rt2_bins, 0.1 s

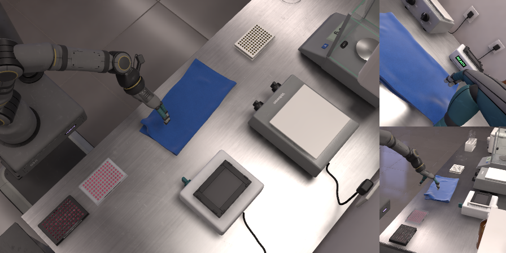R 365 320 952, 3 -1 -100, 100 6 3, 81, tips 13 -21 98, 18 94 102, 3 95 102. Camera 862 -77 2295, -26 30 -92, 74 67 1

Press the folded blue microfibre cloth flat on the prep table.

0 130 136 127 129 127 129 0 128 127 127 128 128 128 128 128 128
